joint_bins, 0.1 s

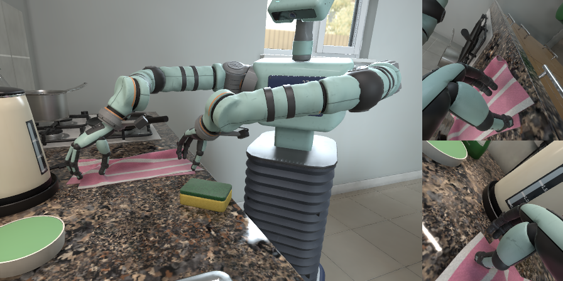R joints 76 67 -65 85 75 -86 99, 640 -366 33, 4 -4 -100, 84 -54 5, 33, tips 13 17 104, 17 62 106, 3 63 105. L joints 99 11 -83 59 -58 55 90, 458 -216 27, 6 -26 -96, 49 85 -20, 45, tips 12 -10 105, 18 -68 105, 3 -68 106. Torso joints 221. Camera 1005 99 266, -87 -40 -28, -42 91 2

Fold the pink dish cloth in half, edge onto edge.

127 127 128 127 127 127 134 106 128 128 128 128 128 128 128 128 128 127 128 128 129 128 127 128 144 128 128 128 128 128 128 128 128 128 128
